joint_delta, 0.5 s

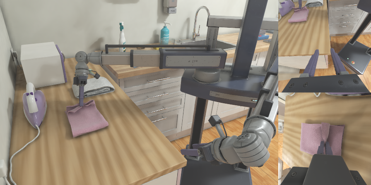R joints 71 129 129 35 -91 -25, 391 -747 932, 54 20 -81, -56 -64 -53, 6. L joints -18 146 155 48 -108 74, 592 -188 976, -52 -58 -63, -74 67 0, 40. Torso joints 637. Camera 1150 -177 1472, -84 -29 -47, -33 95 0

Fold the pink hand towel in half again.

R498499499439531485540
